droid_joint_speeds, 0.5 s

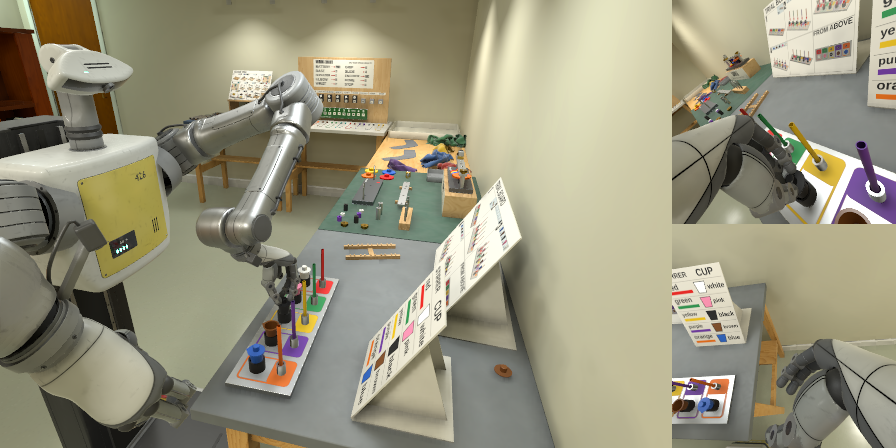R joints 111 111 -115 110 -56 59 -138, 460 -367 221, -26 65 -72, 84 -21 -50, 47, tips 13 19 135, 26 83 135, 7 83 136, -11 44 71. L joints 115 23 -106 109 -88 89 -16, 463 24 75, 6 0 -100, -49 -87 -3, 5, tips 17 -38 134, 27 -66 136, 7 -54 133, -11 -46 61. Torso joints 635. Base. Camera 748 -661 579, -21 89 -40, 97 24 1

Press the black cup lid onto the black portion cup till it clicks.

[0.00, 0.00, 0.00, 0.00, 0.00, 0.00, 0.00, 0.54, 0.000, 0.000, 0.000, 0.000, 0.000, 0.000, 0.000, 0.000, 0.000, 0.000, 0.000, 0.000, -0.03, 0.01, 0.00, -0.03, 0.05, 0.00, 0.04, 1.00, 0.000, 0.000, 0.000, 0.000, 0.000, 0.000, 0.000, 0.000, 0.000, 0.000, 0.000, 0.000, 0.000, 0.000, 0.000, 0.000]
